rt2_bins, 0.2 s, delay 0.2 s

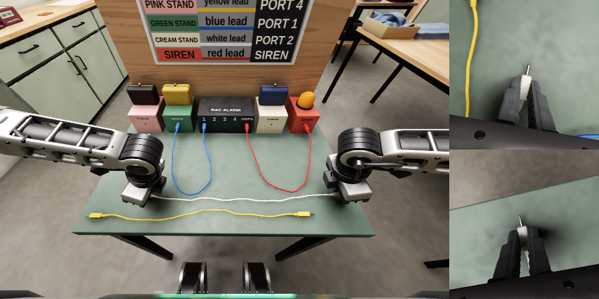R 314 -321 15, -1 -34 -94, -100 1 1, 11. L 313 218 15, 7 33 -94, 98 -19 0, 11. Base. Head 0 50. Camera 117 0 446, 64 0 -77, 0 -100 0

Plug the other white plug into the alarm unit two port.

0 128 129 135 128 128 134 255 129 127 135 128 128 122 254 128 128 128 128 128
